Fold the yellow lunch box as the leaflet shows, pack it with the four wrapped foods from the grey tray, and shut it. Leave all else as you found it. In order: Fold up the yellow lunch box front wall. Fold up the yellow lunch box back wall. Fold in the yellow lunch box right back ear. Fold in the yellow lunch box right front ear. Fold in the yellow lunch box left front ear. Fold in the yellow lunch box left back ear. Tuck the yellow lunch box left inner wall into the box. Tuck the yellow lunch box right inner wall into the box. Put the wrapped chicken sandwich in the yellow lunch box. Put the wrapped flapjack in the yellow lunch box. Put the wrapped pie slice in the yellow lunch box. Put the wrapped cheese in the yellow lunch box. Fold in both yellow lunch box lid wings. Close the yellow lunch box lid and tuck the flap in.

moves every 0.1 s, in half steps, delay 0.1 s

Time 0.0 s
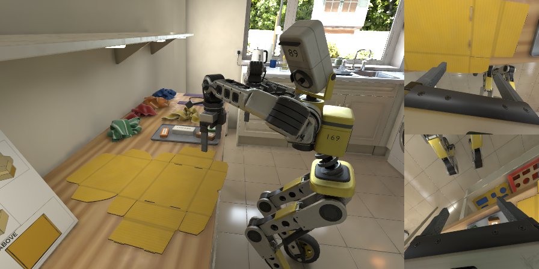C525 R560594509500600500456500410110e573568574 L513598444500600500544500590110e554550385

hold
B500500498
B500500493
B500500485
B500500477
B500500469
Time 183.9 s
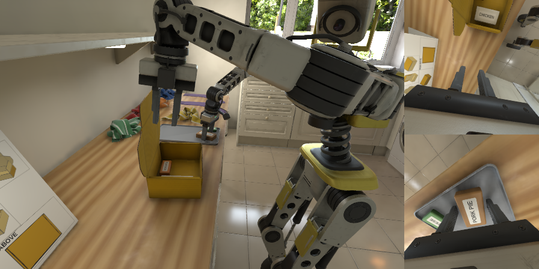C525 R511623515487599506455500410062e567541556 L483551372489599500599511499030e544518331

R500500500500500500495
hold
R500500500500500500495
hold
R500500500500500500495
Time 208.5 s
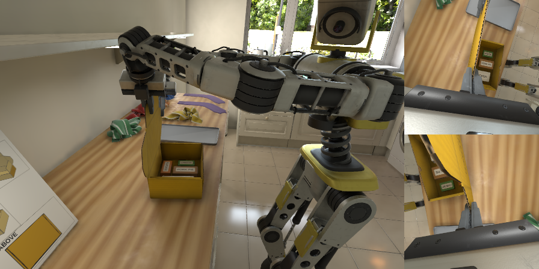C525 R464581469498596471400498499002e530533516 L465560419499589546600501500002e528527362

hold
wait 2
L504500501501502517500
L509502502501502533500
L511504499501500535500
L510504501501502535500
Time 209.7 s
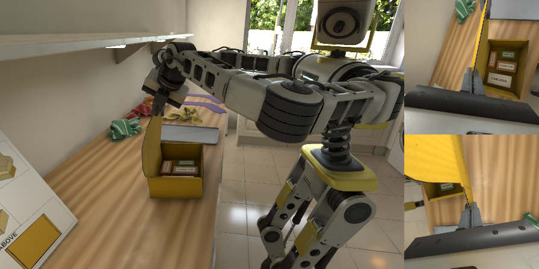C525 R464581469498596471400497499002e530533517 L469561419451574546583555500002e538532338

L504508501500502537500
L506508502500502537500
L507510501500500537500
L507510501500502537500
L506510500500502537500
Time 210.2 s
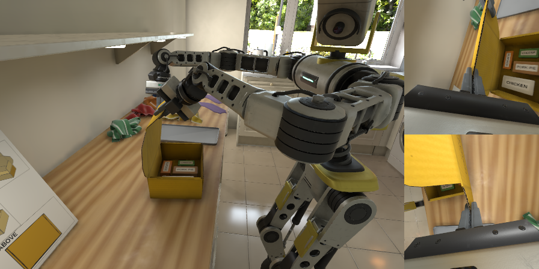C525 R464581469498596471400497499002e530533517 L471563419429552546559581500002e543538330

L504510501500502537500
L503510500501502535500
L503510500501502535500
L503510500500502537500
L503510500500502537500
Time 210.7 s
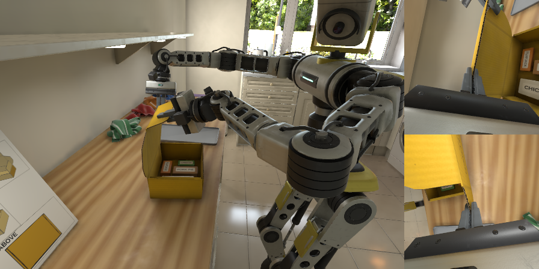C525 R464581469498596471400497499002e530533517 L472565419416527546531595500002e548552327

L500510500500502537500
L497510500500502537500
L497510500500502537500
L497510500500502537500
L498510499500500537500
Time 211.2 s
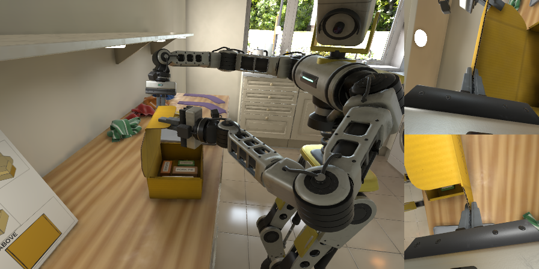C525 R464581469498596471400497499002e530533516 L472568419412496547496600500002e555569329

L498508499500500537500
L497508500500500534500e526550525
L497504500499500520500
L500502500
hold
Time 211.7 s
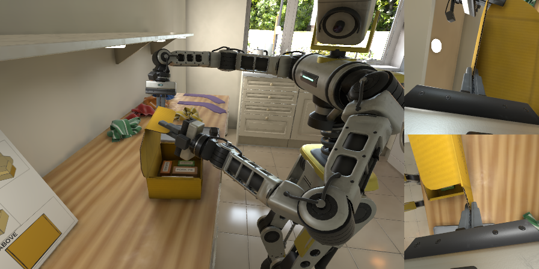C525 R464581469498596471400497499002e530533516 L472569419415477548474597500002e560579334

L500500500
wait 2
L500500500500500503500
L500498500500500500500
L500494500501498487500
L500492500500500473500
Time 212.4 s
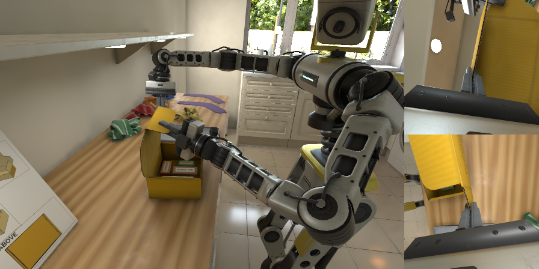C525 R464581469498596471400497499002e530533517 L472569419414481547479598500002e559578333

L500490500500500466500
L500490500500500466514
L500490500500500466512
L500490500502500464508
L502490501500500463500
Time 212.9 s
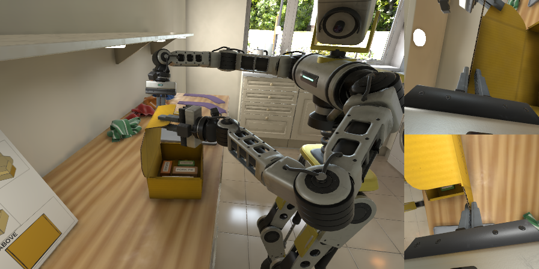C525 R464581469498596471400498499002e530533516 L472566419413514547515599500024e552562328

L506488500500500463512
L510486495500502463500
L514482491499502462500
L517474486499500462500
L523470486499500462504
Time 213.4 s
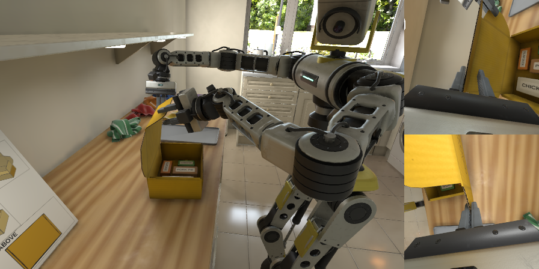C525 R464581469498596471400498499002e530533516 L475561417421540547545589499028e548545325

L526464480500500463500
L527464475500500463500
L519476472500500463500
L509492471502502464500
L503500463503502466500
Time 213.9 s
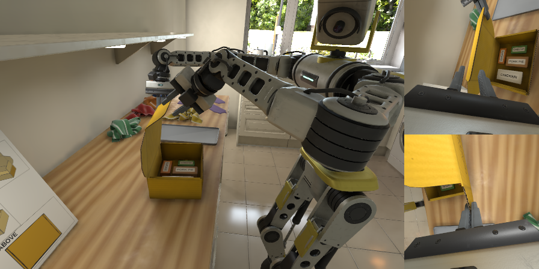C525 R464581469498596471400498499002e530533516 L480554410439563548572569499032e550533323

L499502452502500467500
L495504448502500467500e509488492
L489510448502502467500
L485516447503502469500
L482522450503500469500
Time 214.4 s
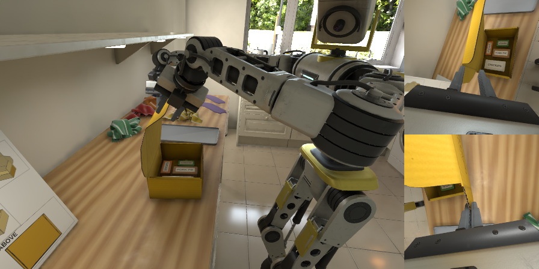C525 R464581469498596471400498499002e530532517 L478557394464578550591542500032e552531322

L477522456502500467500
L473520461502502467504
L469524462502502467500
L465530467501500469500
L463534481501500469500
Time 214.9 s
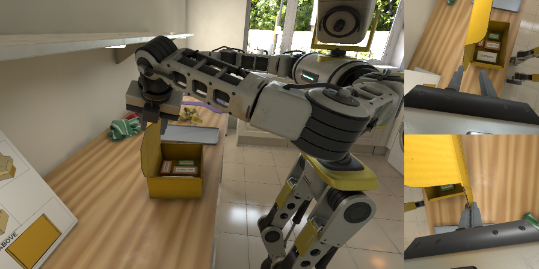C525 R464581469498596471400498499002e530532517 L471563385487584552599515499036e543532330

L464536495502500470500
L470542513500500482500
L478548526498498493503
L487546531
L494542532
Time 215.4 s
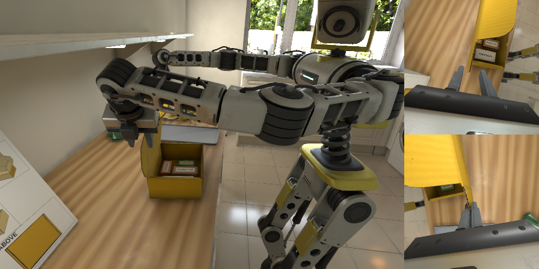C525 R464581469498596471400498499002e530532517 L464574389500585553600500499039e534536344

L499536526500500503495
L499528520
L498522511500500500500e496502505
L499516510
L499508504
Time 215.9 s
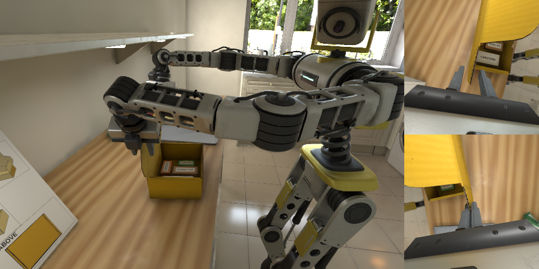C525 R464581469498596471400498499002e530533516 L464581394500585553600501499034e534538345

L500502503
hold
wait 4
L503498500
hold
hold
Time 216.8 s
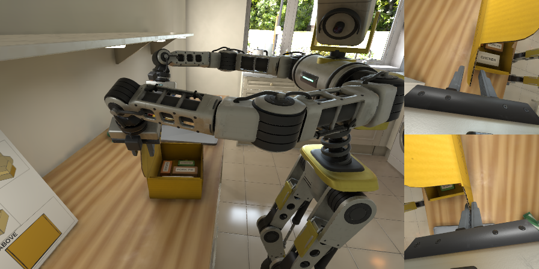C525 R464581469498596471400498499002e530533516 L465581394500585553600501499034e534538344

hold
L500500497500500500466
L500500494
L500500494
hold
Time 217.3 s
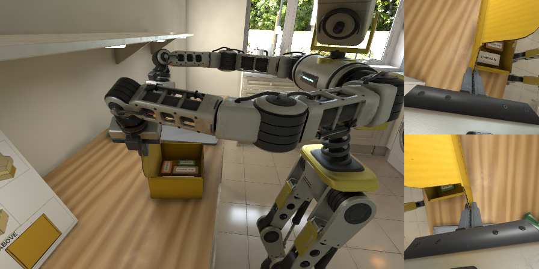C525 R464581469498596471400498499002e530533516 L465581393499585553600502499002e534539344

R500504503500500500500
hold
hold
R500500500
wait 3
R500500500500500500515 L500500497498500499515
R500500500500500500510 L500500497498500499510
L501500498
hold
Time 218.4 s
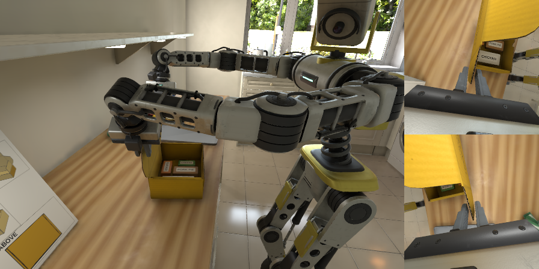C525 R464581469498596471400498499017e530533516 L465581393499585553600501499012e534538344

hold
hold
hold
hold
R500498503496500502500 L500498500502500501500
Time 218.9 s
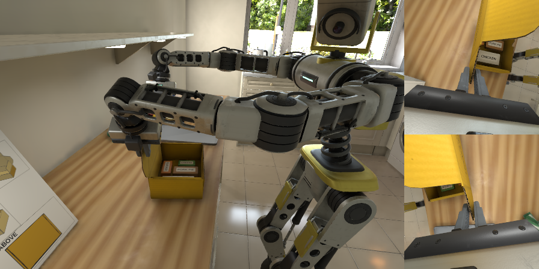C525 R464581469498596471400498499012e530533516 L465581393499585552600501499012e534538344

R499494507486500501500 L501492493504500501500
R501490511479498500500 L503488487504500501500
R502488510475498502500 L503488484504500501500
R500488506477500502500 L502490489504500501500
R500494503 L501494496
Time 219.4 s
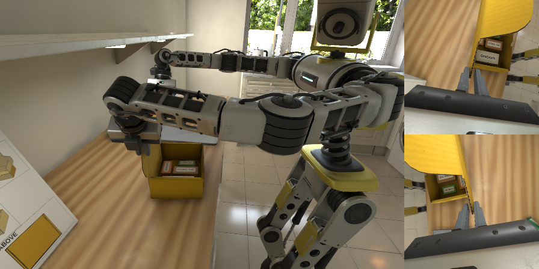C525 R464579471497589455400497499012e532536522 L465578390498583556600502499012e536538341

R500498500497500500500
hold
R500500500500500500488 L500500500500500500488
hold
hold
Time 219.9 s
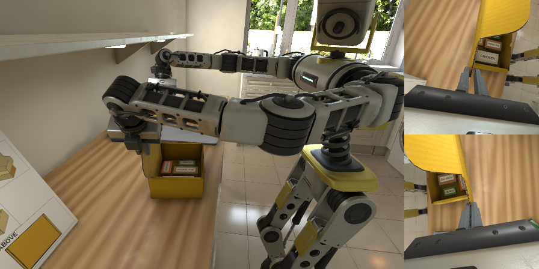C525 R464578471497589454400497499002e533536523 L465578390498583556600502499012e536538341

hold
hold
hold
hold
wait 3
R507500498499516502500 L508500499500484500500e518494473
